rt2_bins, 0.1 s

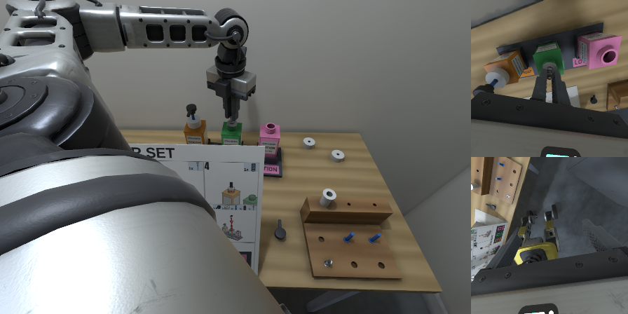R 276 -170 404, 0 0 -100, 0 -100 0, 110. L 374 437 173, 0 -1 -100, 35 -94 0, 11. Base. Head 52 49. Camera 89 61 534, 41 52 -75, 78 -62 0

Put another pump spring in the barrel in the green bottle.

0 128 128 128 128 128 128 0 128 128 127 128 128 128 254 128 128 128 128 128
